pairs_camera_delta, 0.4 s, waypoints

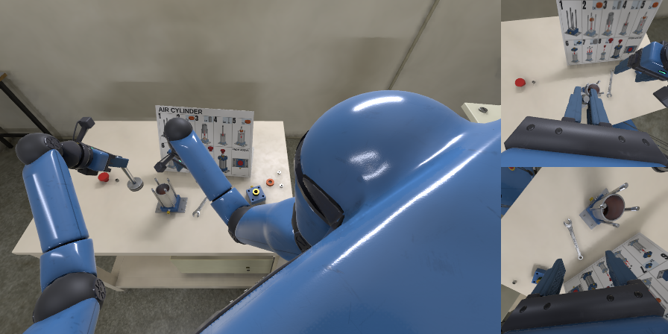R -220 21 831, -8 54 84, -85 -47 23, 76. L -402 -17 713, 23 8 97, 92 31 -24, 15. Base. Head -48 52. Camera 877, 0 -61 -79

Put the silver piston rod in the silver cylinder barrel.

R: position x=+133 y=+9 z=+58 rotation rx=-2.3 ry=+14.7 rz=+17.4 | L: position x=+13 y=+4 z=+15 rotation rx=+0.0 ry=+1.0 rz=+1.4 grip=-15 | base forward=+0 left=+0 turn_left=+0.0 | head pan=+0.1 tilt=+0.0
